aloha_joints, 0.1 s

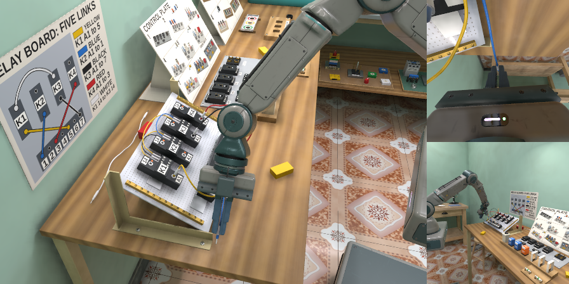R joints -11 50 28 94 22 30 81, 516 405 81, -10 55 -83, -95 -29 -8, 5. Torso joints 528. Base. Camera 298 831 708, 36 -68 -64, -88 -47 -1
[-0.190, 0.881, 0.497, 1.637, 0.388, 0.525, 1.408, 0.04, 0.528, 0.000, 0.000, 0.000]

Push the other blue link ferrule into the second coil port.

[-0.390, 0.703, 0.257, 1.615, 0.231, 0.673, 1.610, 0.00, 0.528, 0.000, 0.000, 0.000]
